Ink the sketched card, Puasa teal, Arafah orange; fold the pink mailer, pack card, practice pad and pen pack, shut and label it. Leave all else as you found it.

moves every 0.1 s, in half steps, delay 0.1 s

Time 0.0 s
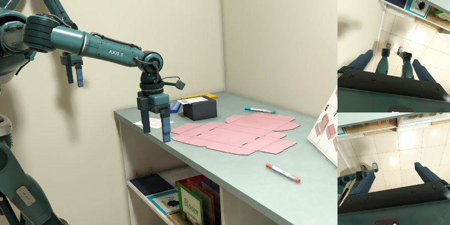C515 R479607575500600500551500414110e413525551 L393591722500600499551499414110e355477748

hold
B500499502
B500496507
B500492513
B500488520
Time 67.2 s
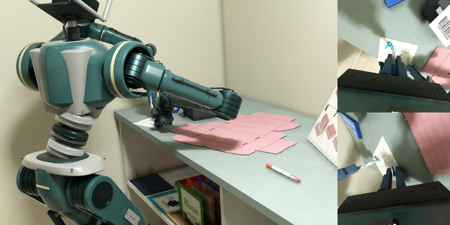C515 R473636710472567569526574438011e534597613 L468619735499600499574500433011e400535739

L506502500
L507502502
hold
L504504502
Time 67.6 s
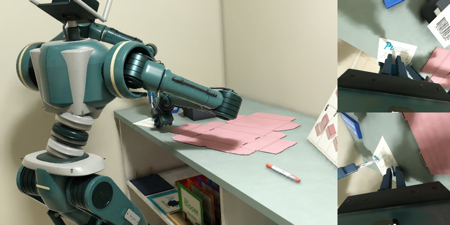C515 R473636710472567569526574438011e534597613 L469619735500600499574500433011e401535739

L503502500
L501500501
L501496501
L506494503
L508496503
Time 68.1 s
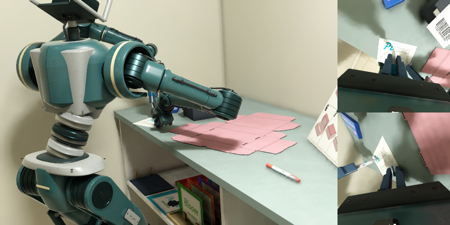C515 R473636710472567569526574438011e534597613 L469619735500600499574499433011e401535739

L510498504
L510500504
L506502503
L503504503e504496496
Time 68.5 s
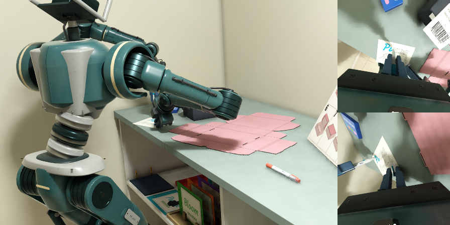C515 R473636710472567569526574438011e534597613 L471618736500600499574500433011e402536739

hold
hold
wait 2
L500502500
L500504500
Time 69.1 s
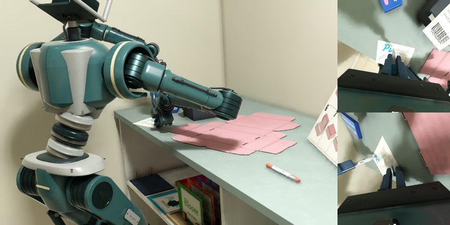C515 R473636710472567569526574438011e534597613 L472619736500600499574499433011e403535738

L499506499
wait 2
L500504500
hold
L497504500
L496504498
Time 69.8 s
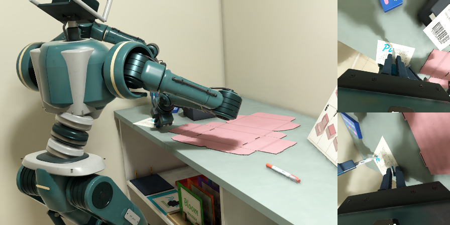C515 R473636710472567569526574438011e534597613 L472619736500600499574499433011e402535739

L493504498
L493504498
hold
L496504498
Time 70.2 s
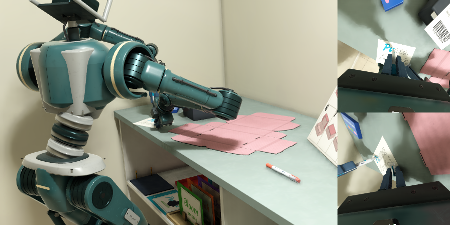C515 R473636710472567569526574438011e534597613 L471619735500600499574499433011e401535739

L496504498
L494504500
L494502500
L496502498
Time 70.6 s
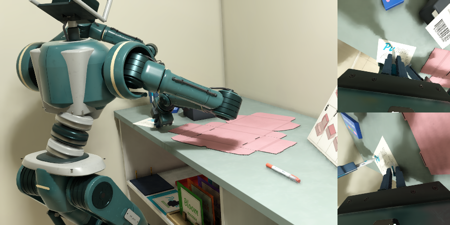C515 R473636710472567569526574438011e534597613 L470619735500600499574499433011e401534739

hold
L499502499
L497502497
L497502497
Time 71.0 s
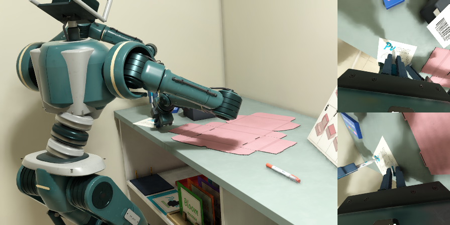C515 R473636710472567569526574438011e534597613 L469619735500600499574500433011e401534739

L497502497
hold
L497502497
hold
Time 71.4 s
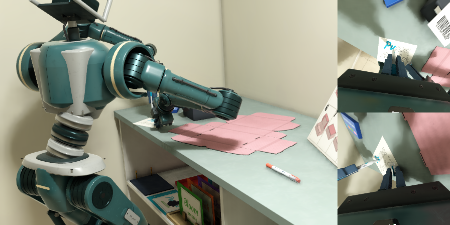C515 R473636710472567569526574438011e534597613 L469619734500600499574500433011e400534739

L497504497
hold
L499502496
L502502496
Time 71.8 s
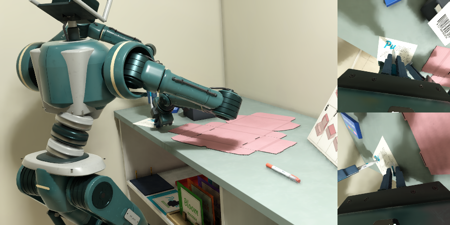C515 R473636710472567569526574438011e534597613 L468619734500600500574500433011e400534739

hold
L504502499
hold
hold
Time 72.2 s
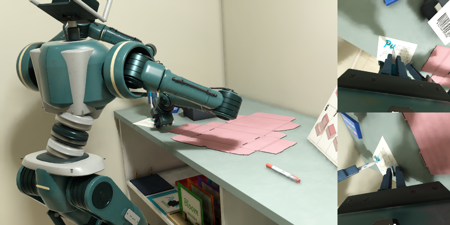C515 R473636710472567569526574438011e534597613 L469619733500600499574500433011e401534739

L501500499
L501496499
L506494500
L508494500
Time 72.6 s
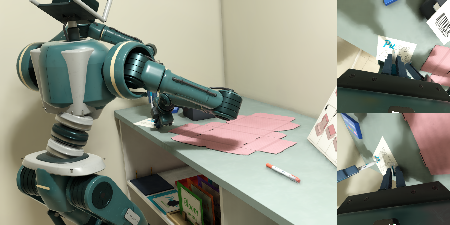C515 R473636710472567569526574438011e534597613 L469619733500600499574499433011e401534739

L514498500
L517500500
L518502499
L518502499
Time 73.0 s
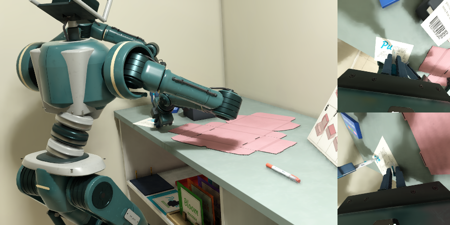C515 R473636710472567569526574438011e534597613 L472618733500600499574499433011e403535738

L516500499
L511500500
L507502499
L501504499
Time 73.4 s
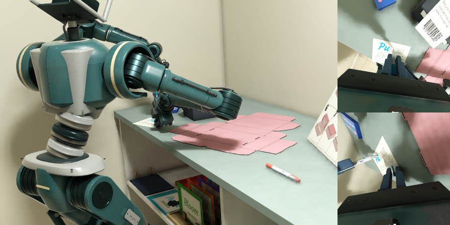C515 R473636710472567569526574438011e534597613 L475618732500600499574500433011e406536737

L500504500
hold
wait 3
L500502500
L499504501
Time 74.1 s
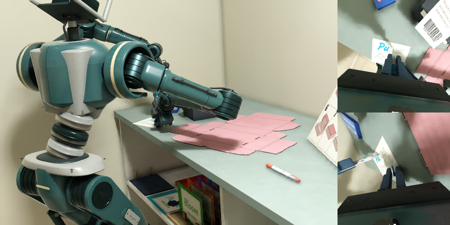C515 R473636710472567569526574438011e534597613 L475619732500600499574499433011e406536737

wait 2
L500502500
hold
L500502503
hold
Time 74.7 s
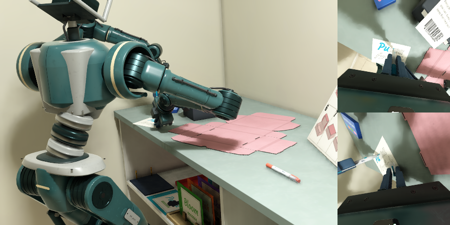C515 R473636710472567569526574438011e534597613 L475619732500600499574499433011e406536737

L498502504
L497502506
hold
L498502504
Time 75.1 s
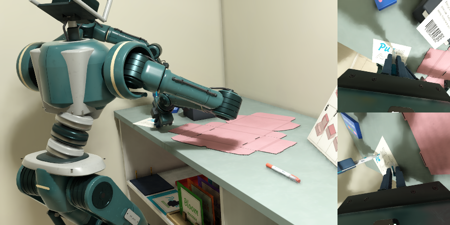C515 R473636710472567569526574438011e534597613 L474619733500600499574499433011e405536738

L497504503
L496504504
L494502503
hold
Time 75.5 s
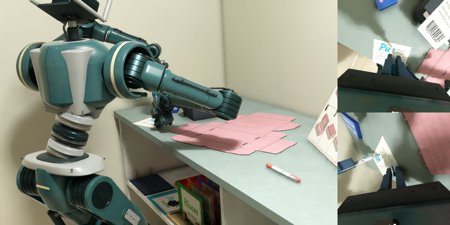C515 R473636710472567569526574438011e534597613 L474619733500600499574499433011e404536738

L496502501e500494497
L496502501e500494497
L496502501
L496502501
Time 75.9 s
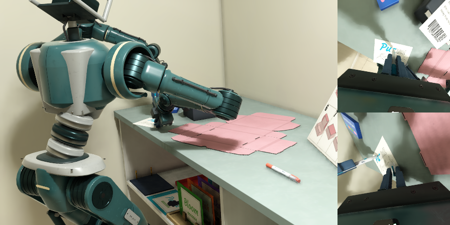C515 R473636710472567569526574438011e534597613 L473619734500600499574499433011e404535738

L497502500
L496502498
hold
L497502500
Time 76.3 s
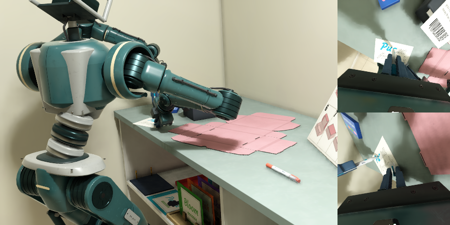C515 R473636710472567569526574438011e534597613 L472619733500600499574499433011e403535738

L497502500
L496502498
hold
L499502499
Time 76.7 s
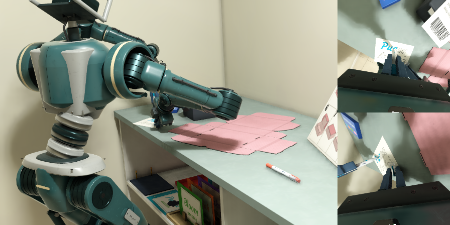C515 R473636710472567569526574438011e534597613 L472619733500600499574499433011e403535738

L497502497
hold
L497504497
L496504498
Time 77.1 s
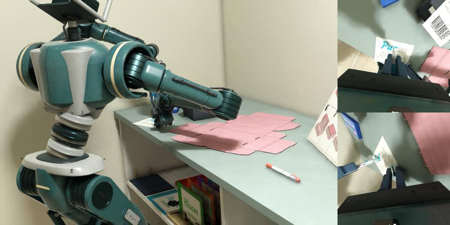C515 R473636710472567569526574438011e534597613 L471619733500600499574499433011e402534738

L496502498
L497504497
L497504497
L499504496
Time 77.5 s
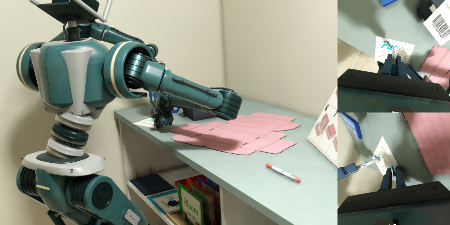C515 R473636710472567569526574438011e534597613 L470619732500600500574500433011e402534738

L499504496
L500504494
L503504494
L503504494
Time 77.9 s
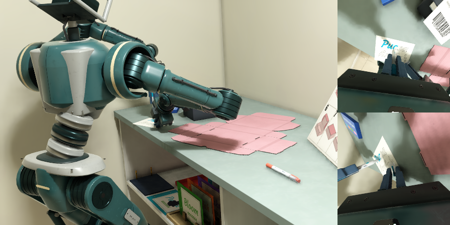C515 R473636710472567569526574438011e534597613 L470619731500600500574500433011e402534738

L504504496
L504502496
L506502497
L506504500
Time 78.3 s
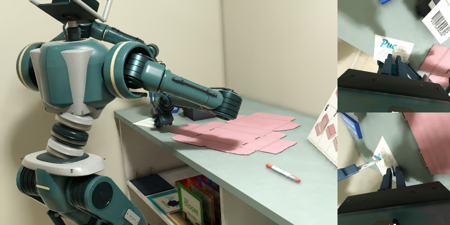C515 R473636710472567569526574438011e534597613 L471619731500600499574500433011e403534738

L506504500
L506504500
L507504502
L507504502
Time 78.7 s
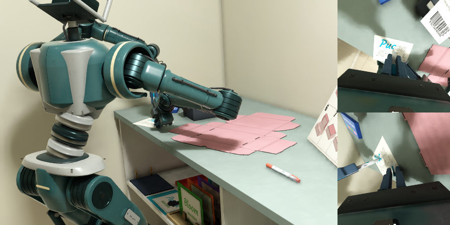C515 R473636710472567569526574438011e534597613 L472619731499600499574500433011e404535738

hold
L506504500
hold
L504502502
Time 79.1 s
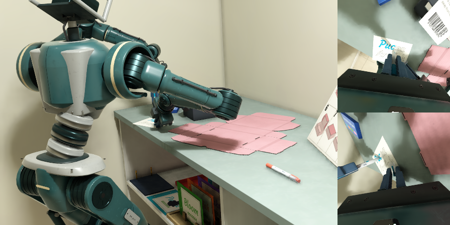C515 R473636710472567569526574438011e534597613 L473619731499600499574500432011e405535737

L503502503
L503502503
hold
L501498501
L501496501
L506494503
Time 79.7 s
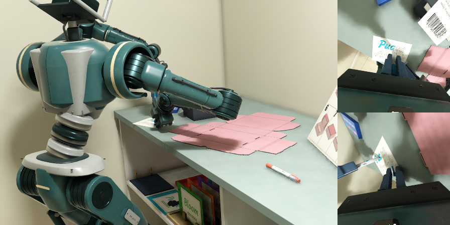C515 R473636710472567569526574438011e534597613 L473619731500600499574500433011e404535737

L510496504
L513498505
L511500506
L507502504
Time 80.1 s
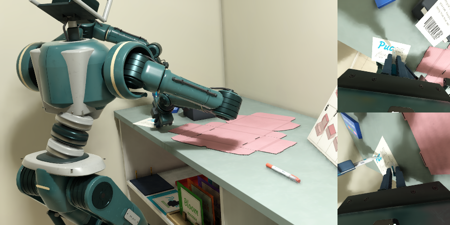C515 R473636710472567569526574438011e534597613 L475618732500600499574500433011e406536737

L503504500
hold
hold
hold
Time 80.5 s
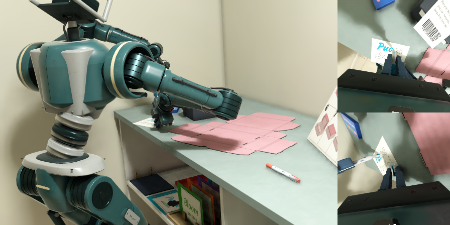C515 R473636710472567569526574438011e534597613 L476619732500600499574500433011e406536737

L501502501
L503504503
L501504501
L500504500
L500504500
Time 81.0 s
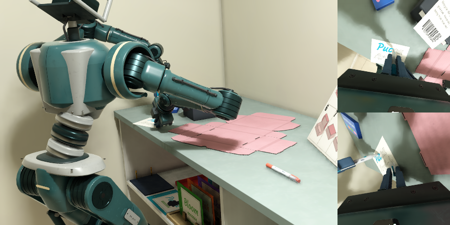C515 R473636710472567569526574438011e534597613 L476619732500600499574499433011e406536737

hold
L499504501
hold
L494504500e499494499
L493504498
L493504498
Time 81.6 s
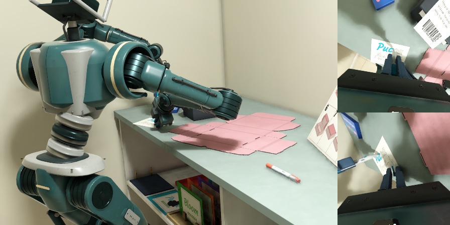C515 R473636710472567569526574438011e534597613 L475619732501600499574499433011e406535737

L494504500
L494504500
L494504500
L496504498
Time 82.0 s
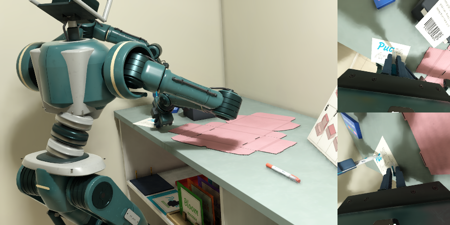C515 R473636710472567569526574438011e534597613 L474619732501600499574499433011e405535737

L496504498
L496502498
L496502498
L496502498
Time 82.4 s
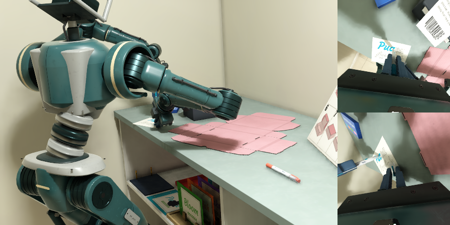C515 R473636710472567569526574438011e534597613 L474619731500600499574499433011e405535737

L496502498
L496502498
L496502498
L496502498
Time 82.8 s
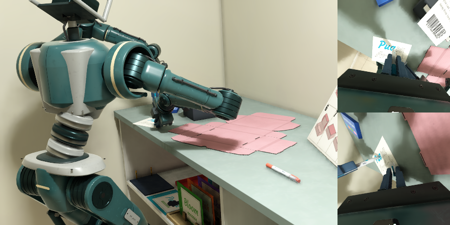C515 R473636710472567569526574438011e534597613 L473619731500600499574499433011e404535737

L496502498
L497502497
L499502496
hold
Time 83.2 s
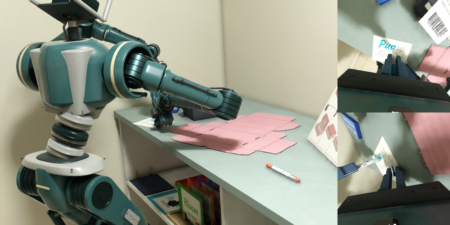C515 R473636710472567569526574438011e534597613 L472619730500600499574500433011e404534737

L502504496
L502504496
L503504494
hold
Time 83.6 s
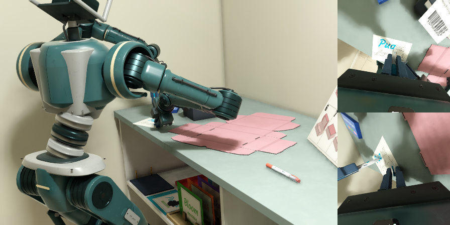C515 R473636710472567569526574438011e534597613 L472619730500600500574500433011e404534737

L503504497
hold
hold
L503500500
L503496500
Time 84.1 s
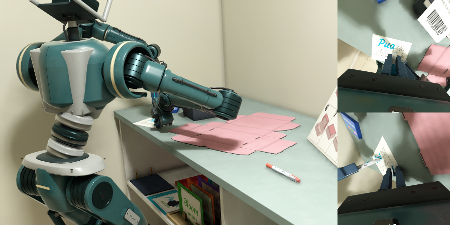C515 R473636710472567569526574438011e534597613 L473619729500600500574500433011e405534737

L507496502
L511496500
L520498498
L523498498
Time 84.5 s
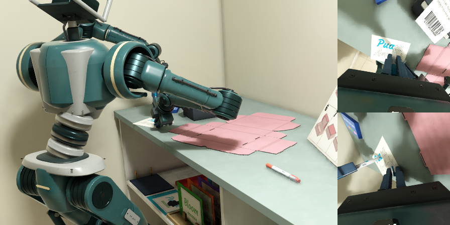C515 R473636710472567569526574438011e534597613 L475618729500600499574499433011e407535736

L520500498
L516500499
L508502500
L501504501
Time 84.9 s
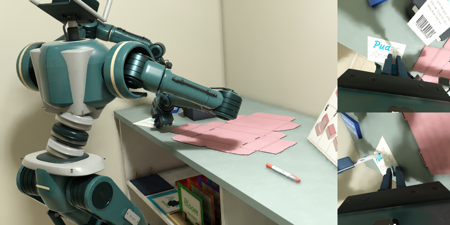C515 R473636710472567569526574438011e534597613 L478618729500600499574500433011e409536735

hold
hold
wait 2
L499502501
L499504501
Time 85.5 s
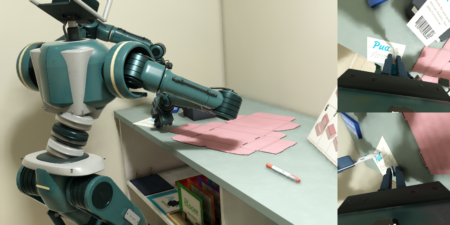C515 R473636710472567569526574438011e534597613 L478619729500600499574500433011e409536735

L500506500
L500506500
hold
L501504501
hold
